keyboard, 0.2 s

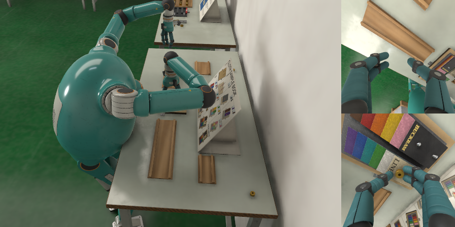R 11 899 1208, 1 100 0, 86 -1 50, 20, tips 0 -19 145, 12 18 147, -12 18 147. L -8 770 1578, 0 100 0, 44 0 -90, 40, tips 0 29 145, 12 -28 146, -12 -28 146. Base. Camera 1813, 1 64 77, 100 -1 0

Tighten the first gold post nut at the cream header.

R> s1 q22 x1 L> x1
